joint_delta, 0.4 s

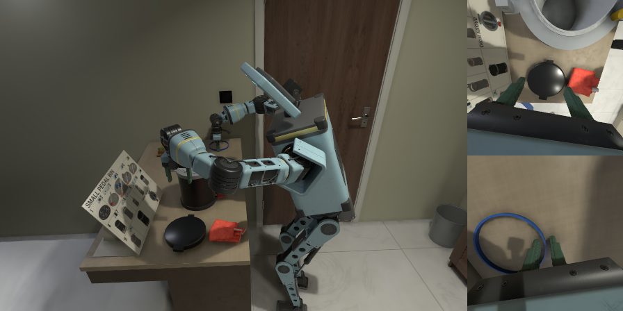R joints 110 46 -103 78 -87 77 16, 569 -342 904, 0 0 -100, -26 97 0, 20. L joints 136 52 -103 90 106 -98 -49, 514 332 1123, 0 1 -100, -100 -6 0, 78. Torso joints 453. Base. Camera 28 1190 1773, 24 -83 -50, -97 -25 -5

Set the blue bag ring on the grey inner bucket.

R500502500502499500500480 B500500500
